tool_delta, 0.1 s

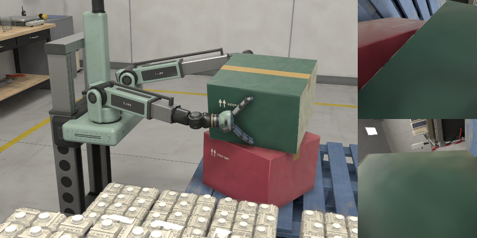R 315 617 1657, 99 -6 -15, 8 98 16, 126, tips 0 -102 126, 12 102 129, -12 102 128. L 450 618 2041, 36 61 -71, 36 -79 -50, 126, tips 0 102 126, 12 -102 129, -12 -102 129. Camera 1627, 0 35 94, 100 0 0

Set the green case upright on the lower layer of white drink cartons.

R500499500508499522500t500500500i500499500m500500499 L482539515491503533500t500500500i500500500m500500500
